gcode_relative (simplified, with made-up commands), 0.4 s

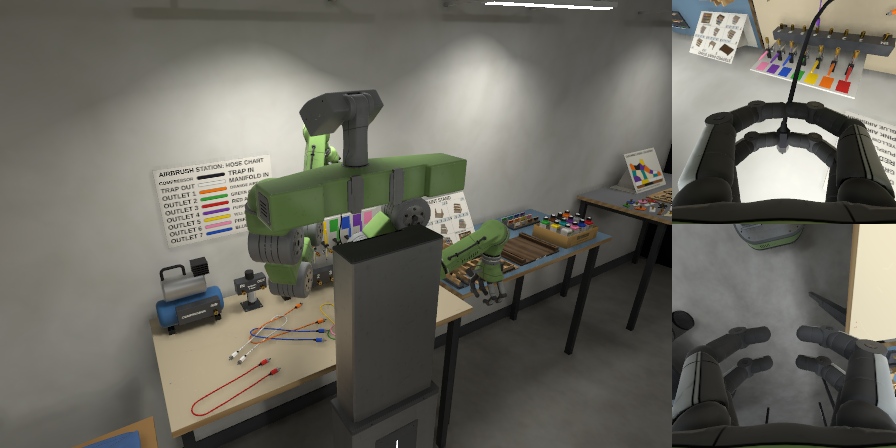R 15 -512 194, 0 0 -100, 99 -15 0, 25, tips 18 -20 131, 18 21 131, -18 20 131, -18 -21 131. L 492 -172 579, 51 -45 -74, 13 88 -45, 0, tips 19 6 130, 18 -4 130, -18 -13 130, -18 12 129. Base. Camera -775 483 982, 81 -43 -39, -48 -88 -3

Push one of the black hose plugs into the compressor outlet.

T1 G91 G1 X0.0 Y0.0 Z0.0 A0.0 B0.0 C0.0 S25.1
